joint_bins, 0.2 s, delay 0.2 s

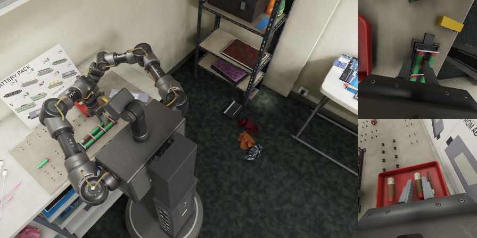R joints 89 29 -100 75 -40 27 63, 649 -95 897, 8 71 -70, 99 -11 1, 23. L joints 105 -14 -115 73 -68 41 86, 451 -66 893, -33 1 -94, -94 3 33, 32. Torso joints 672. Base. Camera -391 322 2172, 33 -43 -84, -79 -61 0

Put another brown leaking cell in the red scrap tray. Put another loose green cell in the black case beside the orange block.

128 128 128 128 128 128 128 54 128 128 128 128 128 128 128 53 128 128 128 128
